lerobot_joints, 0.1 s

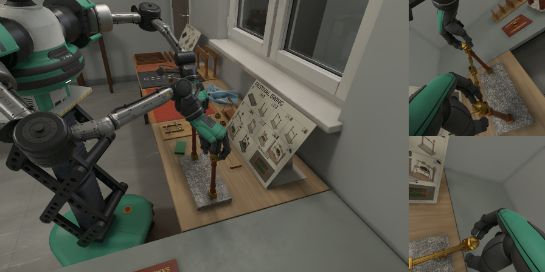R joints 61 28 -64 87 28 -82 67, 589 -109 224, -1 0 -100, 96 -26 -1, 33, tips 15 23 124, 24 71 125, 7 71 126, -10 41 63, -22 40 57. L joints 91 48 -106 102 86 -37 -1, 489 88 221, 0 1 -100, -57 82 1, 33, tips 15 -23 124, 23 -71 126, 6 -70 125, -10 -41 63, -22 -40 58. Torso joints 336. Base. Camera 643 -688 697, -12 81 -58, 99 15 1
{"right_j1.pos": 60.7, "right_j2.pos": 27.6, "right_j3.pos": -64.5, "right_j4.pos": 86.7, "right_j5.pos": 27.8, "right_j6.pos": -82.1, "right_j7.pos": 66.6, "right_grip.pos": 35, "right_thumb_x.pos": 14.7, "right_thumb_y.pos": 22.7, "right_thumb_z.pos": 124.2, "right_index_x.pos": 23.8, "right_index_y.pos": 70.6, "right_index_z.pos": 125.3, "right_middle_x.pos": 6.6, "right_middle_y.pos": 71.1, "right_middle_z.pos": 125.6, "right_ring_x.pos": -10.3, "right_ring_y.pos": 40.9, "right_ring_z.pos": 63.3, "right_little_x.pos": -22.0, "right_little_y.pos": 40.1, "right_little_z.pos": 57.0, "left_j1.pos": 90.9, "left_j2.pos": 48.5, "left_j3.pos": -105.8, "left_j4.pos": 102.2, "left_j5.pos": 85.8, "left_j6.pos": -37.1, "left_j7.pos": -1.2, "left_grip.pos": 35, "left_thumb_x.pos": 15.1, "left_thumb_y.pos": -22.6, "left_thumb_z.pos": 124.3, "left_index_x.pos": 23.4, "left_index_y.pos": -71.4, "left_index_z.pos": 125.6, "left_middle_x.pos": 5.9, "left_middle_y.pos": -70.3, "left_middle_z.pos": 124.9, "left_ring_x.pos": -9.5, "left_ring_y.pos": -40.7, "left_ring_z.pos": 63.4, "left_little_x.pos": -21.5, "left_little_y.pos": -39.7, "left_little_z.pos": 57.6, "t1.pos": 336.1, "forward.pos": 0.0, "left.pos": 0.0, "turn_left.pos": 0.0}

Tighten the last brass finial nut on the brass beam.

{"right_j1.pos": 60.4, "right_j2.pos": 32.6, "right_j3.pos": -64.1, "right_j4.pos": 88.9, "right_j5.pos": 35.7, "right_j6.pos": -70.7, "right_j7.pos": 49.8, "right_grip.pos": 34, "right_thumb_x.pos": 14.8, "right_thumb_y.pos": 22.4, "right_thumb_z.pos": 124.3, "right_index_x.pos": 23.8, "right_index_y.pos": 70.7, "right_index_z.pos": 125.3, "right_middle_x.pos": 6.6, "right_middle_y.pos": 71.2, "right_middle_z.pos": 125.6, "right_ring_x.pos": -10.4, "right_ring_y.pos": 40.6, "right_ring_z.pos": 64.9, "right_little_x.pos": -21.9, "right_little_y.pos": 40.2, "right_little_z.pos": 57.9, "left_j1.pos": 91.8, "left_j2.pos": 48.5, "left_j3.pos": -107.0, "left_j4.pos": 108.2, "left_j5.pos": 63.0, "left_j6.pos": -41.2, "left_j7.pos": 34.8, "left_grip.pos": 35, "left_thumb_x.pos": 14.3, "left_thumb_y.pos": -22.8, "left_thumb_z.pos": 124.3, "left_index_x.pos": 23.4, "left_index_y.pos": -71.7, "left_index_z.pos": 125.5, "left_middle_x.pos": 5.9, "left_middle_y.pos": -70.4, "left_middle_z.pos": 124.9, "left_ring_x.pos": -9.5, "left_ring_y.pos": -40.6, "left_ring_z.pos": 64.9, "left_little_x.pos": -21.3, "left_little_y.pos": -39.4, "left_little_z.pos": 59.1, "t1.pos": 335.7, "forward.pos": 0.1, "left.pos": -0.1, "turn_left.pos": 0.0}
